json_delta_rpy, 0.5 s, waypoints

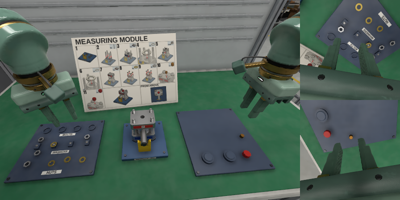R 469 -295 142, 0 0 -100, 100 8 0, 30. L 433 233 144, 1 0 -100, -57 82 0, 34. Base. Camera 183 0 434, 75 0 -67, 0 -100 0

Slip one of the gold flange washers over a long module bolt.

{"right": {"rotation": {"roll": 0.1, "pitch": 0.0, "yaw": 0.1}}, "left": {"position": {"x": -48.0, "y": -19.1, "z": -67.2}, "rotation": {"roll": -0.2, "pitch": 0.2, "yaw": 0.0}}, "base": {"forward": -0.1, "left": 0.0, "turn_left": 0.0}}
